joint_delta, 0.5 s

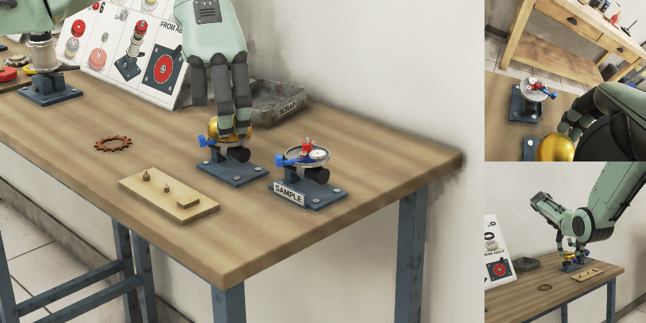R joints 23 33 71 -38 -114 98, 557 -336 84, 0 0 -100, -69 -72 0, 50, tips 20 21 149, 31 90 150, 8 90 150, -13 49 76. Torso joints 668. Camera -194 -957 484, 70 56 -43, 61 -79 -5

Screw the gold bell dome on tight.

R500500497502501500518t500491500i500510500m500510500r500500502
